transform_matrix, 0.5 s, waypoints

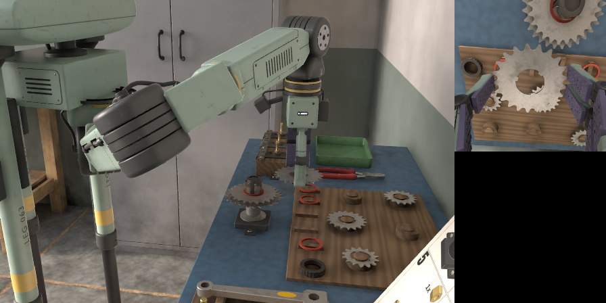R 597 69 133, 1 0 -100, -22 97 0, 86. Base. Camera 733 -738 459, -31 89 -34, 95 32 0
matrix: -0.975 -0.224 0.006 0.597 -0.224 0.975 -0.003 0.069 -0.005 -0.004 -1.000 0.133; gripper: 0.086
base: 0.000 0.000 0.000

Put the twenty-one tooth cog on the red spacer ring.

matrix: -0.900 -0.437 -0.001 0.511 -0.437 0.900 -0.003 0.093 0.002 -0.002 -1.000 0.130; gripper: 0.076
